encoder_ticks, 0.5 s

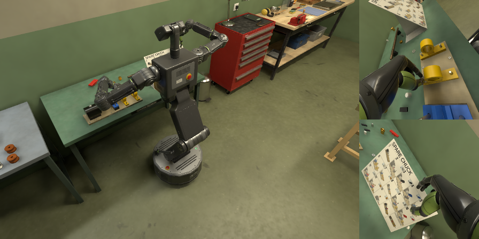R joints 104 85 -81 119 98 -72 7, 403 -321 1153, 1 0 -100, 87 50 1, 56, tips 15 11 125, 24 82 126, 7 82 125, -10 40 66, -22 39 59. L joints 26 70 -39 105 101 -61 -58, 390 290 904, 1 -1 -100, -26 97 -1, 0, tips 15 -37 124, 16 -54 125, 7 -43 74, -10 -40 66, -21 -39 60. Torso joints 475. Base. Camera -975 762 1980, 55 -44 -71, -63 -78 0
3230,3013,1128,3405,3167,1227,2124,56,15,11,125,24,82,126,7,82,125,-10,40,66,-22,39,59,2347,2844,1609,3244,3196,1355,1389,0,15,-37,124,16,-54,125,7,-43,74,-10,-40,66,-21,-39,60,475,0,0,2048

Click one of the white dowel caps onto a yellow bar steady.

3231,3013,1128,3404,3167,1226,2124,57,15,10,125,24,82,126,7,82,125,-10,40,66,-21,39,59,2344,2847,1611,3246,3197,1358,1388,0,14,-38,124,15,-57,126,6,-43,73,-10,-40,66,-21,-39,60,474,0,0,2048
